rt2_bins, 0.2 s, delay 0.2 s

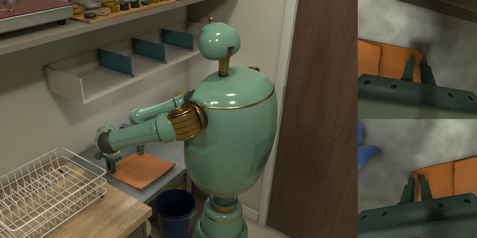R 515 -6 877, 0 0 -100, -100 0 0, 13. L 517 193 876, 0 0 -100, 100 0 0, 15. Base. Camera -610 1098 1919, 54 -69 -48, -79 -61 -1

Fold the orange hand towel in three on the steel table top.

0 126 128 129 128 128 128 238 127 128 128 128 128 128 232 128 128 128
